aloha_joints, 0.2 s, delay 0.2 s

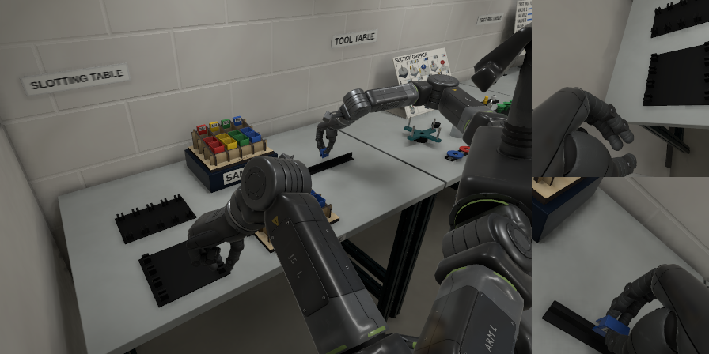R joints 105 57 -98 111 59 -81 81, 530 -280 84, 0 0 -100, 92 -40 0, 8, tips 15 35 124, 24 57 125, 7 58 125, -10 41 58, -21 40 53. L joints 133 88 -99 118 80 -86 40, 410 426 203, 0 0 -100, -98 -21 0, 10, tips 15 -34 125, 24 -59 125, 6 -59 126, -10 -40 66, -21 -39 60. Torso joints 230. Base. Camera 115 728 634, 47 -71 -53, -84 -55 -1
[2.317, 1.544, -1.724, 2.058, 1.394, -1.507, 0.699, 0.10, 0.015, -0.034, 0.125, 0.024, -0.059, 0.125, 0.006, -0.059, 0.126, -0.010, -0.040, 0.066, -0.021, -0.039, 0.060, 1.839, 0.987, -1.703, 1.938, 1.025, -1.418, 1.416, 0.08, 0.015, 0.035, 0.124, 0.024, 0.057, 0.125, 0.007, 0.058, 0.125, -0.010, 0.041, 0.058, -0.021, 0.040, 0.053, 0.230, 0.000, 0.000, 0.000]

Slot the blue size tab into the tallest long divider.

[2.317, 1.544, -1.724, 2.058, 1.394, -1.508, 0.698, 0.10, 0.015, -0.035, 0.124, 0.024, -0.059, 0.125, 0.006, -0.059, 0.125, -0.010, -0.040, 0.065, -0.022, -0.039, 0.059, 1.891, 0.742, -1.665, 1.894, 1.091, -1.564, 1.557, 0.00, 0.016, 0.048, 0.120, 0.022, 0.050, 0.123, 0.006, 0.052, 0.122, -0.010, 0.042, 0.056, -0.021, 0.041, 0.051, 0.229, 0.000, 0.000, 0.000]
